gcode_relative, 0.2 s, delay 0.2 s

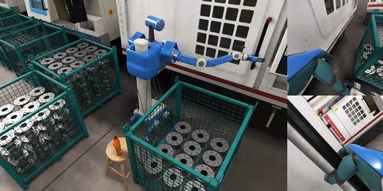R 479 -964 1178, 86 -48 -15, -49 -87 0, 56, tips 18 10 124, 21 83 125, 4 80 126. L 308 -67 932, -50 -22 -84, -73 62 27, 96, tips 15 12 123, 21 -106 124, 4 -106 125. Base. Camera -1451 -1279 2148, 56 54 -63, 66 -75 -6

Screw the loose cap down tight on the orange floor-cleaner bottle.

T1 G91 G1 X-31.9 Y23.6 Z3.9 A-0.6 B0.3 C0.6 S58.3
T1 M100 (thumb) -1.1 3.5 1.0
T2 G91 G1 X0.0 Y0.4 Z0.0
M100 (base) 0.0 0.4 0.0
